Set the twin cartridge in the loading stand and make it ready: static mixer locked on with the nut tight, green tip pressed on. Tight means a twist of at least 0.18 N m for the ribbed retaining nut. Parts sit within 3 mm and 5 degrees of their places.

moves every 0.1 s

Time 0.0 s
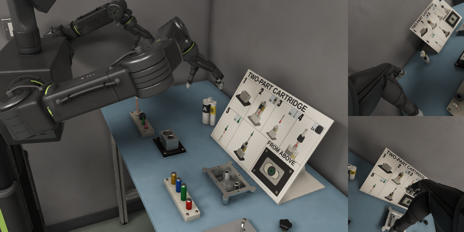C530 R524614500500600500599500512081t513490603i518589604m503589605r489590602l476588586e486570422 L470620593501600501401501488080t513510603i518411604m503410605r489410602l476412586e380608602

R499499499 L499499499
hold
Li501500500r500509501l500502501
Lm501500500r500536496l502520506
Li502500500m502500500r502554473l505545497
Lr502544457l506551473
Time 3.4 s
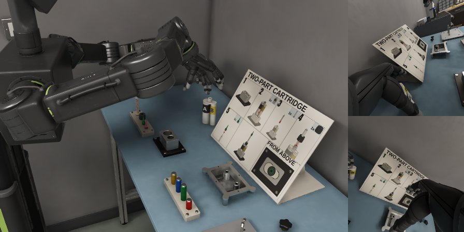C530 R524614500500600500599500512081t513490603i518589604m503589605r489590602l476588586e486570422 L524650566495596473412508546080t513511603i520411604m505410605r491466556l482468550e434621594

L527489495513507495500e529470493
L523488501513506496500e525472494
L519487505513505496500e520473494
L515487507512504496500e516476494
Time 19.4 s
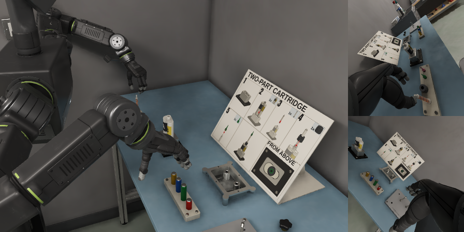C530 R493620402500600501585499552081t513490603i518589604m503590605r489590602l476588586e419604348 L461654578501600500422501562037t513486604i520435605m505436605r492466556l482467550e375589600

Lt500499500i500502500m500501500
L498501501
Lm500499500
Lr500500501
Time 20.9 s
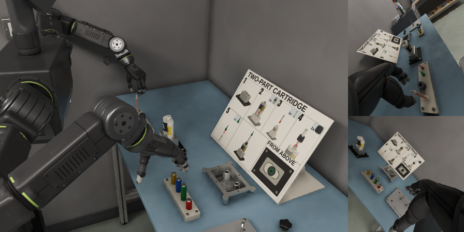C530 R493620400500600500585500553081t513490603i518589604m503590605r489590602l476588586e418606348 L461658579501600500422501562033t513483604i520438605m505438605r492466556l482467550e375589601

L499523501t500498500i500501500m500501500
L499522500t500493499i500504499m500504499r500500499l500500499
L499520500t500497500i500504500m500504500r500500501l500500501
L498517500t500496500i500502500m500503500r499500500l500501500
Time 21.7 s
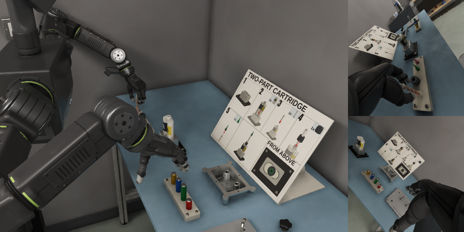C530 R493620401500600500585500553081t513490603i518589604m503590605r489590602l476588586e418606348 L460669579501600500421501562023t513478604i520443605m505443605r492467556l482467550e379591602

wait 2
Lt500495500i500504500m500505500
hold
Li500504500
Lt500496500i500504500m500505500
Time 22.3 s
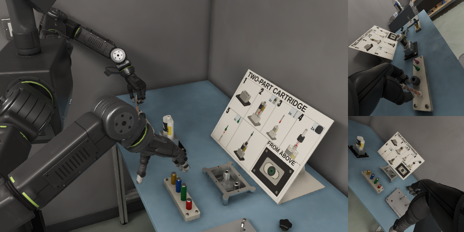C530 R493620401500600500585500553081t513490603i518589604m503590605r489590602l476588586e418606348 L460669579501600500422501562015t513474604i520446605m505447605r492467556l482467550e379591602

Lt500496500i500504500
Lt500496500i500504500m500505500
Lt500496500i500504500m500505500
Lt500501500i500504500m500501500
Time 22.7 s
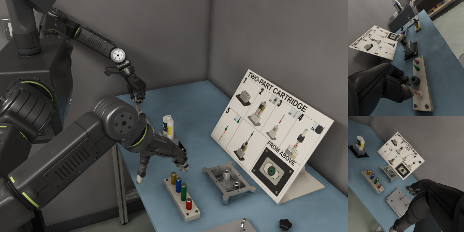C530 R493620401500600500585500553081t513490603i518589604m503590605r489590602l476588586e418606348 L460669579501600500422501562007t513471605i520451605m505452606r492467556l482467550e379591602

Lt500501500i500505500m500499500
Li500505500
Lt500498500m500501500
Lt500491498i499502499m500505498r500500499l500500499
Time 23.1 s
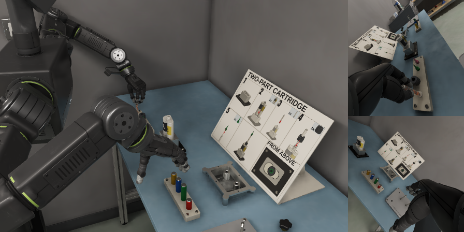C530 R493620401500600500585500553081t513490603i518589604m503590605r489590602l476588586e418606348 L460669579501600500422501562006t513472605i520456606m505451606r492467556l482467550e379591602

Lt501486496i499504498m499508497r500500497l500500498
Lt501488496m499507497l501500498
L500498500t501488496i499505498m499507497l501500498
L500496500t500489496m500508496r500500498l501500498
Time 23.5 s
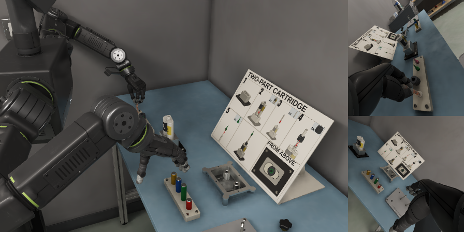C530 R493620401500600500585500553081t513490603i518589604m503590605r489590602l476588586e418606348 L460669579501600500422501562001t514468604i520457605m505452606r492467553l483467548e379591602

L500494500m500509496r500500498l500500498
L499493499r500500498l500500498
L499492499
L499490500t499489496r500500498l500500498
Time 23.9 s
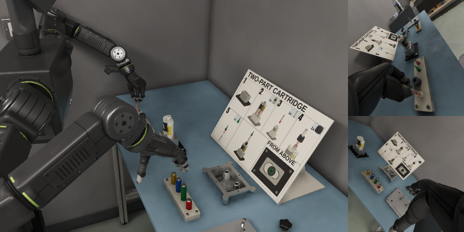C530 R493620401500600500585500553081t513490603i518589604m503590605r489590602l476588586e418606348 L460667579501600500422501562001t514468604i520457605m505452606r492467551l482467546e378590602

L499488500
L499487500
L499485499r500499498l500499499
L500481498
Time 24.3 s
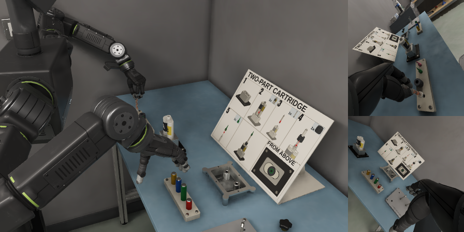C530 R493620401500600500585500553081t513490603i518589604m503590605r489590602l476588586e418606348 L460662579501600500422500562001t514468604i520458605m505452606r492466549l482466544e376589601

L502478497
L503476496
L504476494t498489496r499499499l500499499
L504475491
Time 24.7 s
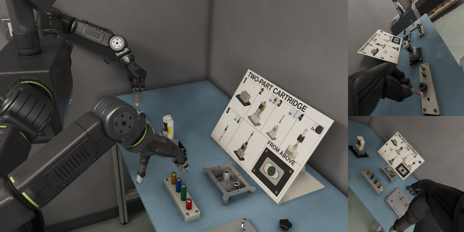C530 R493620401500600500585500553081t513490603i518589604m503590605r489590602l476588586e418606348 L461654578501600501422500562001t513468604i520458605m505452606r492466548l482465543e375588600

L506476488
L509476485
L512476480
L515477475
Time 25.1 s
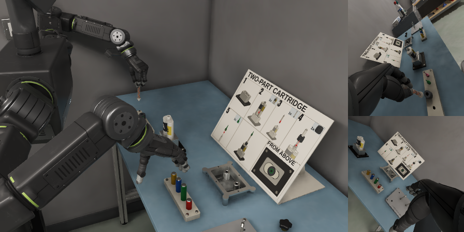C530 R493620401500600500585500553081t513490603i518589604m503590605r489590602l476588586e418606348 L465646573501600501422500562001t513468604i519458605m505452606r491465547l482465543e376588601

L518478471
L520480468
L521482466
L521485465
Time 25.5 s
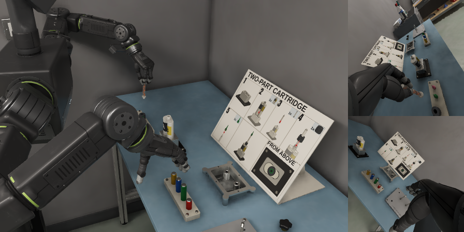C530 R493620400500600500585500553081t513490603i518589604m503590605r489590602l476588586e418606348 L472639562501600501422500562001t513468604i519458605m505452606r491465547l482465543e386591604

L521487466
L521489466i499502499r500499500
L521490466
L521491466
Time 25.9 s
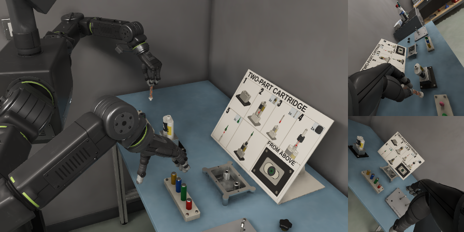C530 R493620400500600500585500553081t513490603i518589604m503590605r489590602l476588586e418606348 L479635550500600501422500562001t513468604i519458604m505452606r491464547l482465543e400597606

L521492467e544510497
Re500498500 L520494468
L518496470m500510495e540507493
Re502503500 L517498472t499487495i499504498m500511494
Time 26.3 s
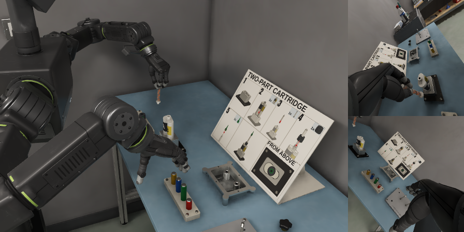C530 R493620400500600500585500553081t513490603i518589604m503590605r489590602l476588586e417605348 L487633538500600500422500562001t513468604i519458604m505452606r491464547l482465543e416602604

L516498475t498490496i500502499m500510495e533502491
Re502503500 L514502476t499488495i500502499m499511494
L512503479t499489496i500501500m498510495e526502491
L510506481
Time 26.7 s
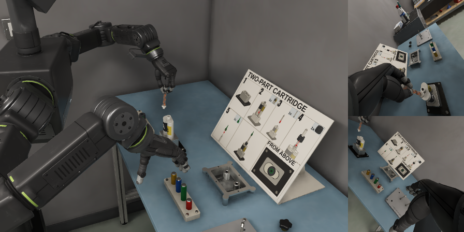C530 R493620400500600500585500553081t513490603i518589604m503590605r489590602l476588586e417605348 L493633530500600501422500562001t512469604i520458604m506452606r491464547l482465543e428604601

L508504486
L504503492
hold
hold
